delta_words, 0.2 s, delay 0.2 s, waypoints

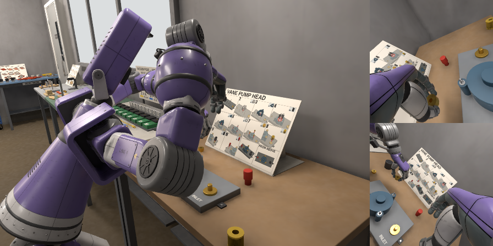R 52 195 720, 0 100 0, 60 0 80, 52, tips 15 13 124, 23 80 125, 6 81 125, -10 40 66. L 28 377 1046, 0 100 1, -91 0 42, 19, tips 16 -31 124, 24 -65 125, 6 -66 125, -11 -43 56. Base. Camera 517, -2 30 95, 100 7 0

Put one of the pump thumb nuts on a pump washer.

R down 1 tipaway 0 open 1t499498500i500500500r500500500 L left 6 down 8 near 82 cw 6 close 15t501486496i499507498m500508497r501501501 B499500500
